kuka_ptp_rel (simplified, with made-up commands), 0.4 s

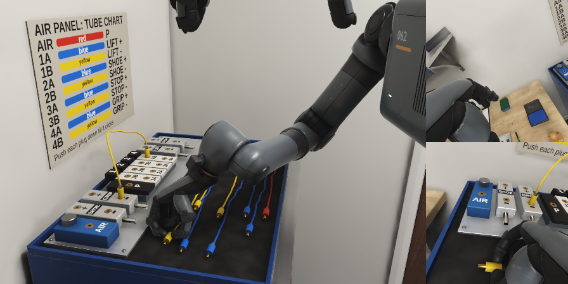R joints 24 21 -50 102 4 -80 100, 555 -5 1, 6 41 -91, 84 -51 -18, 0, tips 17 33 108, 25 56 109, 6 44 69, -13 40 61. L joints 71 128 -44 114 -63 73 -164, 421 331 441, 0 0 -100, -100 0 0, 96, tips 17 13 122, 29 -106 123, 6 -107 125, -18 -107 121. Torso joints 796. Base. Camera 460 652 453, 1 -94 -35, -100 -1 0

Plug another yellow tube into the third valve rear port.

R: PTP_REL {A1 0.31, A2 0.01, A3 0.65, A4 1.39, A5 0.44, A6 -1.61, A7 -0.49}
R: GRIP(0.0)
R: SET_middle({middle_x 0.0, middle_y 0.0, middle_z -1.4})
R: SET_ring({ring_x 0.0, ring_y 1.0, ring_z -1.2})
L: PTP_REL {A1 0.05, A2 0.10, A3 -0.01, A4 0.08, A5 0.06, A6 0.00, A7 0.00}
